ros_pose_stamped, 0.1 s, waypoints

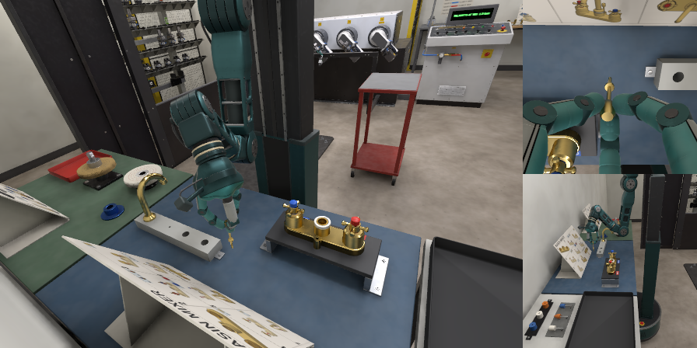R 334 158 187, 1 -1 -100, -37 -93 0, 9, tips 0 -15 152, 10 6 152, -10 6 152. Base. Camera 584 503 568, -62 -56 -54, -62 78 -10
pose: {position: {x: 0.3338, y: 0.1582, z: 0.1872}, orientation: {x: 0.982, y: -0.190, z: 0.005, w: 0.003}}
gripper: {position: 0.0088}
thumb: {thumb_x: 0.0000, thumb_y: -0.0146, thumb_z: 0.1522}
index: {index_x: 0.0101, index_y: 0.0058, index_z: 0.1522}
middle: {middle_x: -0.0102, middle_y: 0.0059, middle_z: 0.1524}
base: {forward: 0.0000, left: 0.0000, turn_left: 0.000}

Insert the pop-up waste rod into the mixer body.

pose: {position: {x: 0.2898, y: 0.2258, z: 0.1955}, orientation: {x: 0.994, y: -0.107, z: 0.001, w: -0.001}}
gripper: {position: 0.0000}
thumb: {thumb_x: 0.0000, thumb_y: -0.0064, thumb_z: 0.1483}
index: {index_x: 0.0000, index_y: -0.0001, index_z: 0.1460}
middle: {middle_x: 0.0004, middle_y: -0.0001, middle_z: 0.1461}
base: {forward: -0.0002, left: 0.0000, turn_left: -0.001}
